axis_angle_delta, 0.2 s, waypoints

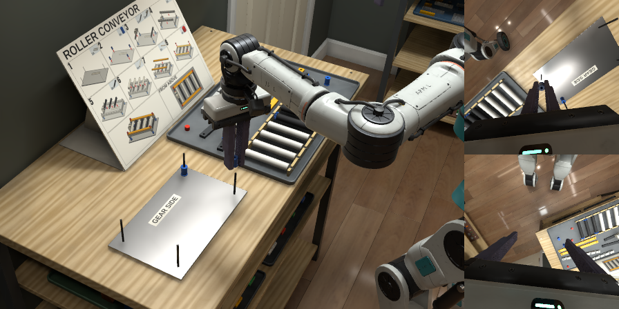R 440 33 1103, 0 0 -100, 0 100 0, 128. L 267 605 918, 0 0 -100, 0 100 0, 15. Base. Camera -530 1118 1732, 65 -41 -64, -51 -86 4

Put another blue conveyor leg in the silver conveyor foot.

right position: 0.0 0.0 0.0
left position: -0.7 0.0 -0.9; gripper: 0.0
base: 0.0 0.0 0.0
